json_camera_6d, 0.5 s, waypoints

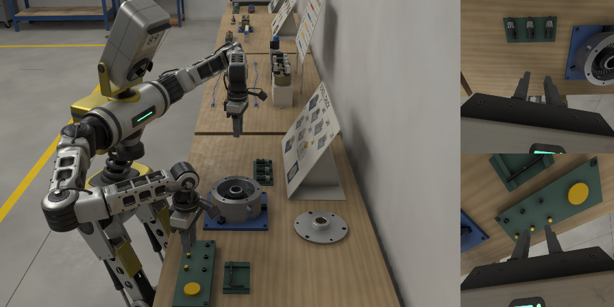R -108 239 1268, 2 87 49, -30 47 -83, 30. L 27 -77 1647, 2 88 48, -29 46 -84, 29. Base. Camera 912, -2 -87 -48
{"right": {"position": [-0.108, 0.239, 1.268], "rotation": [0.953, 0.132, -0.274, -0.304, 0.471, -0.828], "gripper": 0.030}, "left": {"position": [0.027, -0.077, 1.647], "rotation": [0.957, 0.124, -0.262, -0.290, 0.465, -0.837], "gripper": 0.029}, "base": [0.000, 0.000, 0.000]}

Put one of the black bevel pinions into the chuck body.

{"right": {"position": [-0.118, 0.278, 1.255], "rotation": [0.999, -0.001, -0.049, -0.043, 0.487, -0.872], "gripper": 0.030}, "left": {"position": [0.079, -0.023, 1.743], "rotation": [0.995, 0.026, -0.100, -0.100, 0.482, -0.871], "gripper": 0.029}, "base": [0.000, 0.000, 0.000]}
